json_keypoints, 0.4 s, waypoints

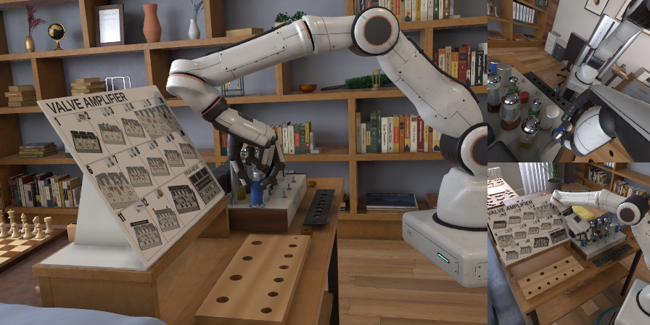R 556 -98 904, -3 -16 -99, -99 11 1, 20, tips 21 46 176, 34 88 178, 9 86 177, -15 61 79, -31 59 72. Base. Camera 700 1028 1178, -10 -98 -20, -99 12 -6
{"arm": {"points": [559.7, -79.4, 1022.2, 576.1, -100.4, 903.6, 536.7, -95.9, 903.9], "thumb": [21.1, 46.0, 176.4], "index": [33.7, 87.8, 178.3], "middle": [8.7, 86.1, 177.4], "ring": [-14.7, 60.8, 79.3], "little": [-31.4, 59.3, 72.1]}, "base": [0.0, 0.0, 0.000]}

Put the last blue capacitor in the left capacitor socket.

{"arm": {"points": [559.1, -79.0, 1015.3, 568.1, -99.0, 896.6, 543.7, -96.2, 896.9], "thumb": [24.3, 75.0, 166.4], "index": [30.8, 71.1, 172.5], "middle": [8.3, 73.8, 172.2], "ring": [-14.9, 60.6, 79.1], "little": [-30.8, 59.2, 71.9]}}
